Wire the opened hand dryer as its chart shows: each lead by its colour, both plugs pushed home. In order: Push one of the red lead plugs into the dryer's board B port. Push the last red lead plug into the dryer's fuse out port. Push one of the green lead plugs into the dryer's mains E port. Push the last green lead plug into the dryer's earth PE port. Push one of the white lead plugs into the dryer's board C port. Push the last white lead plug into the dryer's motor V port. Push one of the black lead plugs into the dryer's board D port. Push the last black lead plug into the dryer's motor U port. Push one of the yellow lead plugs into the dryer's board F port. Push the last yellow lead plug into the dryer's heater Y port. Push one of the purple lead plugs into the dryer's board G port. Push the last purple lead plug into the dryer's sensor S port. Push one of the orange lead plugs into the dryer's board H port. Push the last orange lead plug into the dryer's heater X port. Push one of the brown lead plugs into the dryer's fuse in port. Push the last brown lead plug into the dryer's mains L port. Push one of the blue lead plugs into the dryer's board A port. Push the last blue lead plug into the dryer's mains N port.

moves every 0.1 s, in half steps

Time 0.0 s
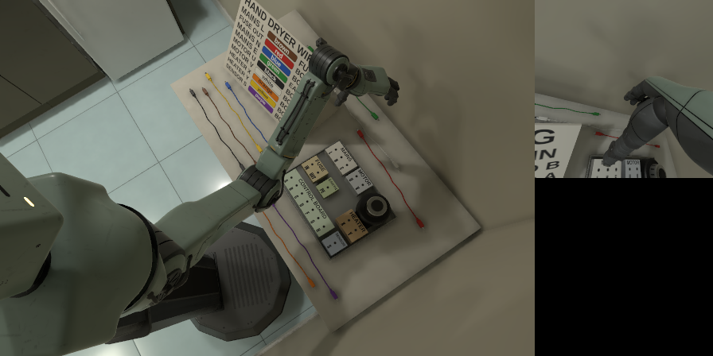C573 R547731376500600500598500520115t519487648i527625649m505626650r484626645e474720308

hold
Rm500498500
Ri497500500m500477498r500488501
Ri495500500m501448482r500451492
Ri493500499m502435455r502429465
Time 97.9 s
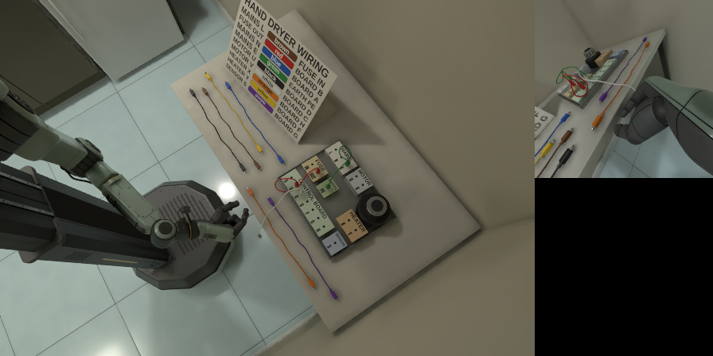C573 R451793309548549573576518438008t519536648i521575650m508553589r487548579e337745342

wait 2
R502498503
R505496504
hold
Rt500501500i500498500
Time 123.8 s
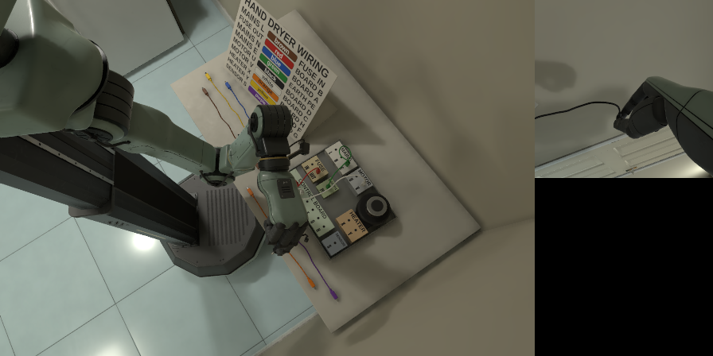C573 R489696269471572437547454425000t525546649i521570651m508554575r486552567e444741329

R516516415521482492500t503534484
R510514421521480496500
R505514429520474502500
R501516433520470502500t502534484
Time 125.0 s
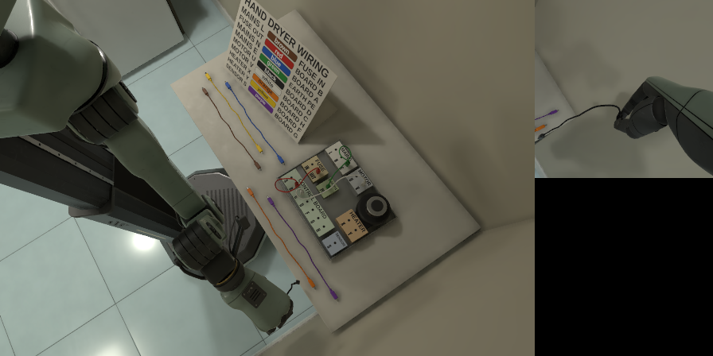C573 R484706236508595470581476447000t523546649i521570651m508554575r486552567e434737292

R440536509531486481500
R434552515531490486500
R440572521527490495500t502533485i507465483
R453588527523490503500
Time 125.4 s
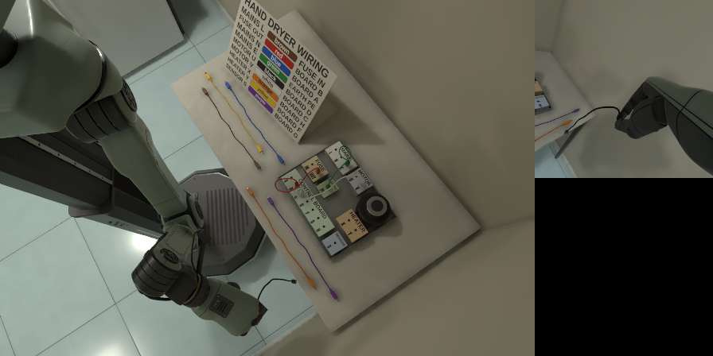C573 R471717239519598492584479449000t522546649i521570651m508554575r486552567e419742296

R469592533519492505500
R490590541518492506500
R517586551521494504500t502531486i506466484
R541580559525494499500
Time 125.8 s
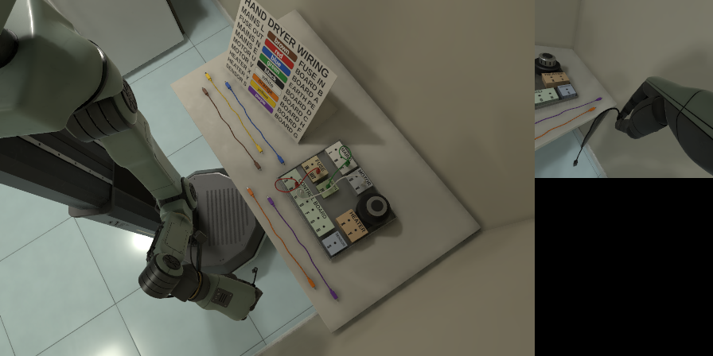C573 R469737248517598508587489452000t521546648i522570651m508554575r486552567e413746311

R558568568527494495500t503533485i507465483
R568556576530496491500
R575550588529496489500t506533485
R577546598525494492500
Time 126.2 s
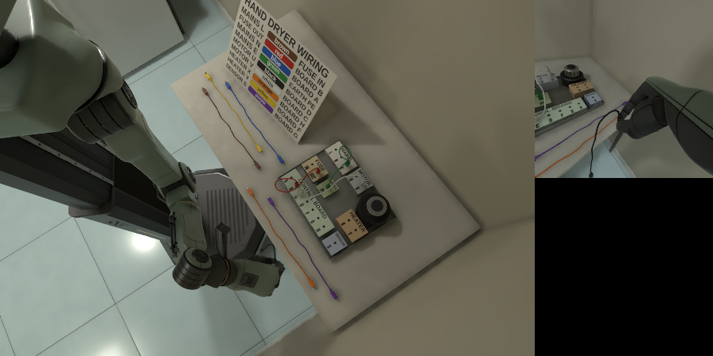C573 R484750266521593529589495454000t518547648i521570651m508554575r486552567e411748323

R575538611522488494500
R569534617517484494500
R562540617513480494500
R554542610510480496500
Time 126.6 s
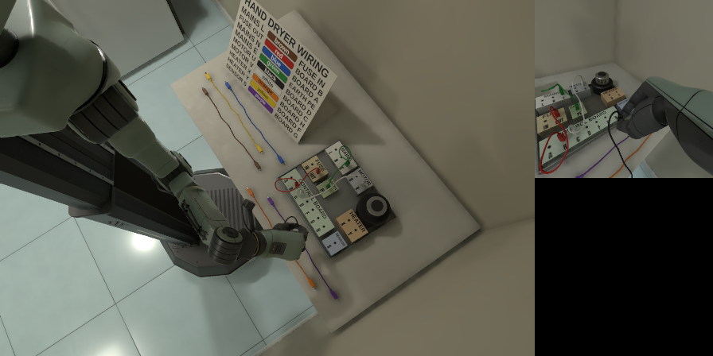C573 R499759291518588544593498464000t518547648i521570651m508554575r486552567e407749331

R541540597511482498500
R528542579511486498500
R517546555508490498500
R509546534503494498500
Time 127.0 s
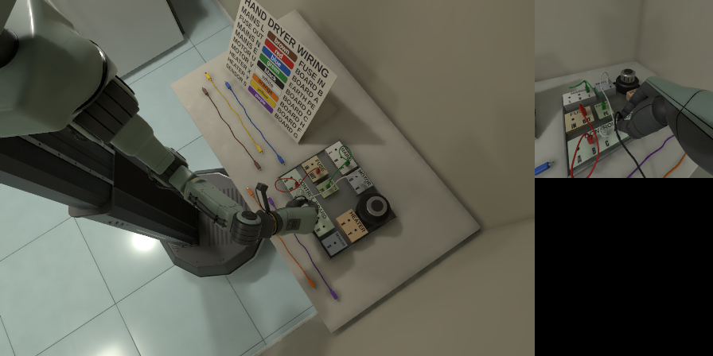C573 R505769309513585551597500475000t518547648i521570651m508554575r486552567e403748334

R503538517502498499500
R499528503
R499514498t507528488i506470487
Rt506521492i504477491m500501499r500501499
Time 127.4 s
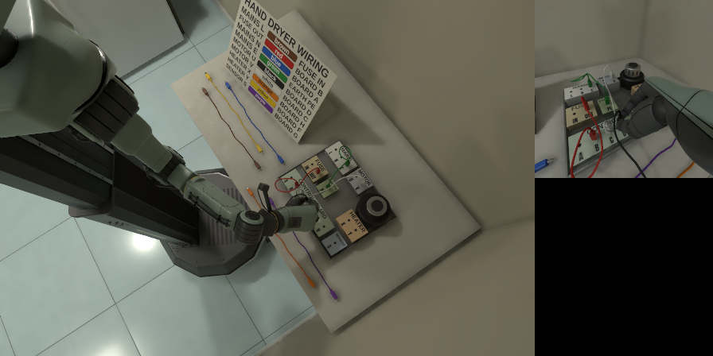C573 R506775311513584552597500476000t518547648i521570651m508554575r486552567e402748335

Rt502515495i503481494
hold
Rt502516495m500500501r500499500
hold
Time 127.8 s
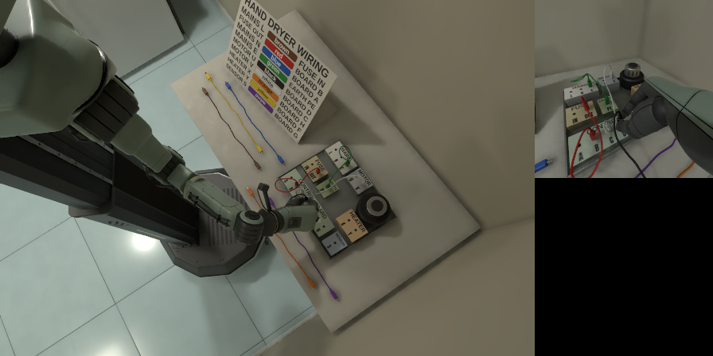C573 R506775311513584552597500476000t518545649i521570651m508555574r486553566e401748335

hold
hold
hold
hold
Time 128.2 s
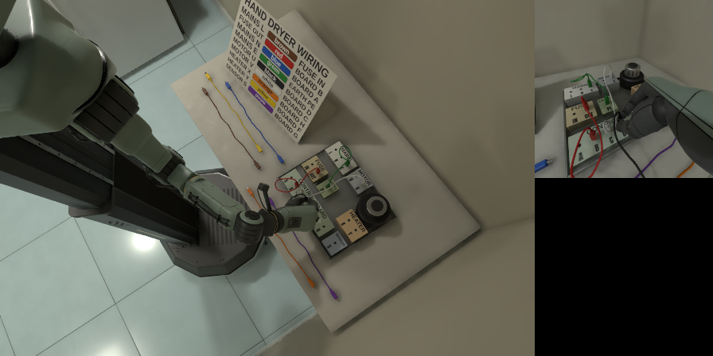C573 R506775311513584552597500476000t518545649i521570651m508555575r486552567e401748335

hold
hold
R501500502
R504502502
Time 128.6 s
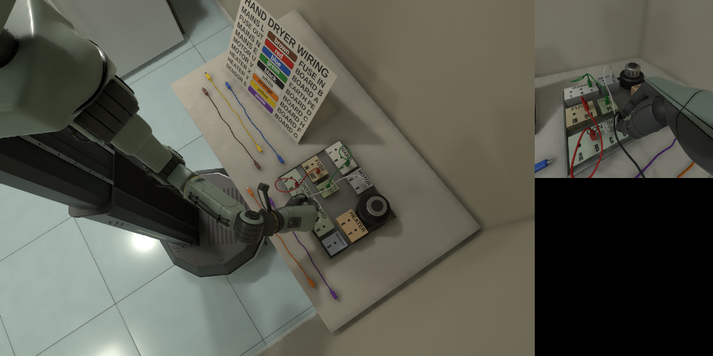C573 R506775311513584552597500476000t518545649i521570651m508555575r486552567e401748335

R508504502499500503500
R507508500
R503510498
R501510497
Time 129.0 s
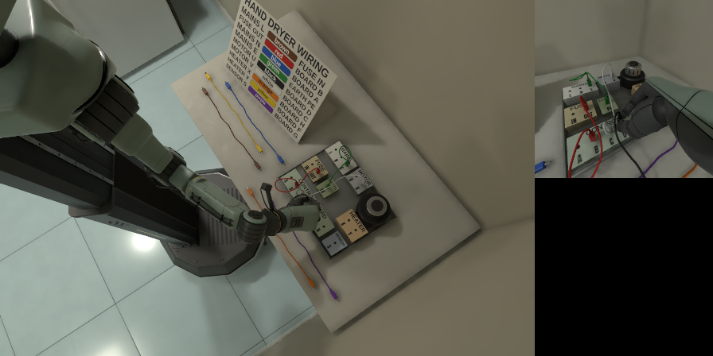C573 R507777311512585552597501476000t518545649i521570651m508555575r486552567e402748334

R499510498
R500512500
R500512500
R500514500t503522492i504478491m500499500r500500501
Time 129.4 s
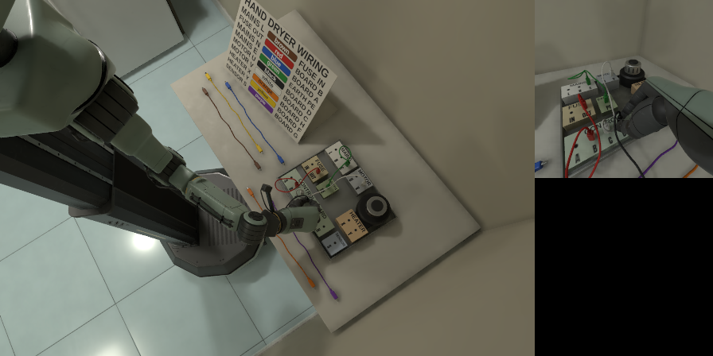C573 R507779311512585552597501476000t519545649i521570651m508555575r486552567e402748335

R500516500t504525491i505474490
R501518502t503528489i505472488
R500520504t504531487i506469486
R501498502t504534485i506466484 B500500500
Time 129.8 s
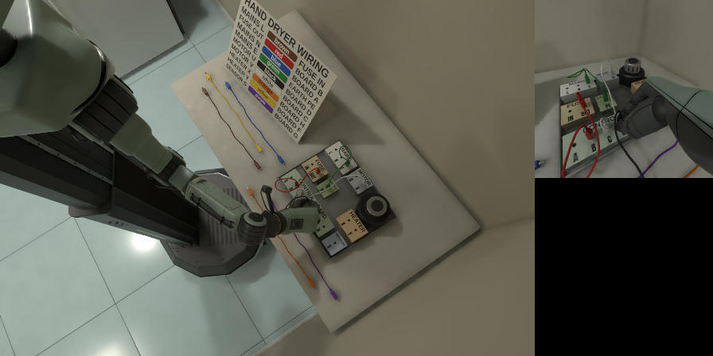C573 R507780310512584552597501476000t519545649i522569651m508554575r486552568e402748335

Rt505536484i506464482
hold
hold
hold
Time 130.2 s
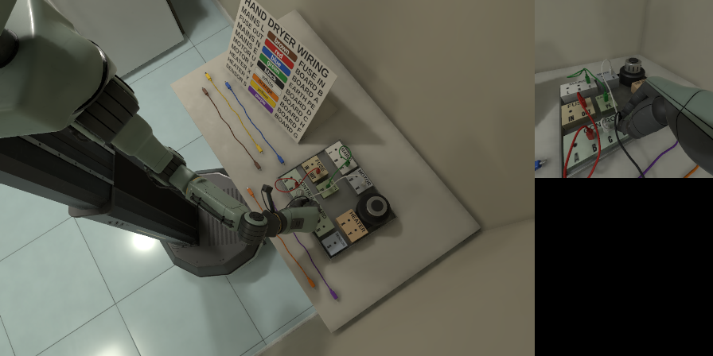C573 R507780311512585552597501476000t518545649i522569651m508554575r486552568e402748335

hold
R501498502
hold
R502498503
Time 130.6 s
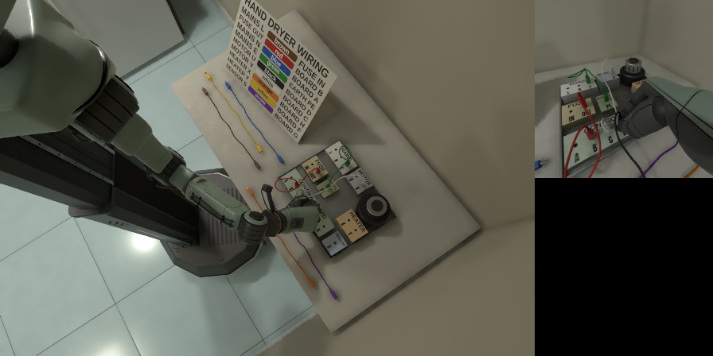C573 R507780311512585552597501476000t517545649i522569651m508554575r486552568e402748335

R501502502
R501506502
R501510502
R499514503
